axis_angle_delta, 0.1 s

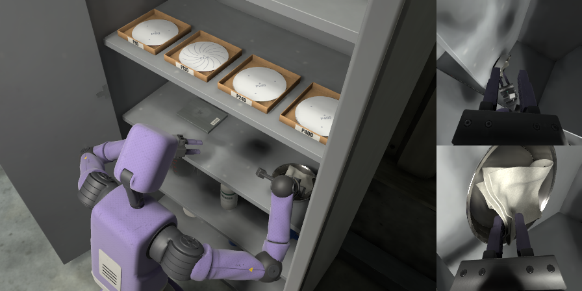R 513 -245 51, 63 4 -78, 76 19 62, 15. L 428 87 89, 77 -54 -34, 42 2 91, 24. Camera -225 -531 1110, 51 42 -75, 63 -78 0

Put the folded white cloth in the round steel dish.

right position: -0.7 0.0 0.9
left position: 0.0 0.0 0.0; rotation: -0.97 0.23 0.12 0.1
